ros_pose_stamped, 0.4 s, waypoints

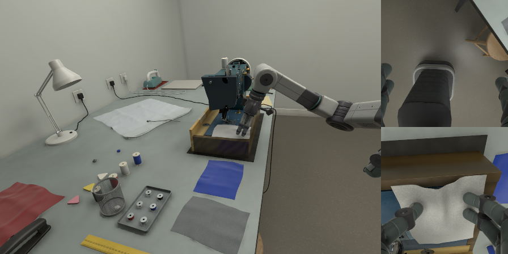R 361 -724 866, 27 -21 -94, 70 71 5, 50, tips 0 -36 145, 12 31 145, -12 31 147. L 557 -96 1106, 0 0 -100, 0 -100 0, 126, tips 0 75 145, 12 -74 147, -12 -74 147. Camera 839 -58 1290, -31 -84 -44, -92 39 -11
right_pose: {position: {x: 0.3609, y: -0.7243, z: 0.8664}, orientation: {x: 0.378, y: 0.909, z: -0.044, w: 0.169}}
right_gripper: {position: 0.0499}
right_thumb: {thumb_x: 0.0000, thumb_y: -0.0358, thumb_z: 0.1451}
right_index: {index_x: 0.0115, index_y: 0.0309, index_z: 0.1455}
right_middle: {middle_x: -0.0115, middle_y: 0.0313, middle_z: 0.1469}
left_pose: {position: {x: 0.5568, y: -0.0960, z: 1.1058}, orientation: {x: -1.000, y: 0.000, z: 0.001, w: 0.001}}
left_gripper: {position: 0.1261}
left_thumb: {thumb_x: 0.0000, thumb_y: 0.0751, thumb_z: 0.1455}
left_index: {index_x: 0.0115, index_y: -0.0740, index_z: 0.1466}
left_middle: {middle_x: -0.0115, middle_y: -0.0740, middle_z: 0.1466}

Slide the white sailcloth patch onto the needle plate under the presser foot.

right_pose: {position: {x: 0.3602, y: -0.7262, z: 0.8624}, orientation: {x: 0.377, y: 0.909, z: -0.045, w: 0.171}}
right_gripper: {position: 0.0282}
right_thumb: {thumb_x: 0.0000, thumb_y: -0.0229, thumb_z: 0.1429}
right_index: {index_x: 0.0115, index_y: 0.0229, index_z: 0.1450}
right_middle: {middle_x: -0.0115, middle_y: 0.0210, middle_z: 0.1448}
left_pose: {position: {x: 0.5574, y: -0.0959, z: 1.1057}, orientation: {x: -1.000, y: 0.000, z: 0.001, w: 0.001}}
